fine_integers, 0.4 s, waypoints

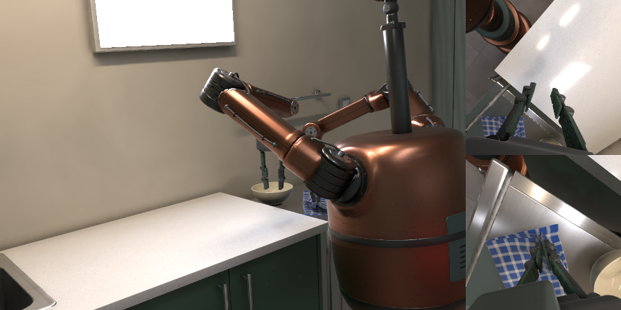R 605 -285 917, -1 0 -100, 70 71 0, 6. L 531 9 1047, 0 0 -100, 87 50 0, 40. Camera -757 1188 1494, 77 -61 -19, -62 -78 -7
60509,-28488,91714,-11924,-29003,44,622,53113,864,104665,-15764,-27155,-34,4013

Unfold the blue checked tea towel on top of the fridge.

59914,-32512,93579,-11932,-28998,48,531,53113,864,104662,-15767,-27154,-33,4014
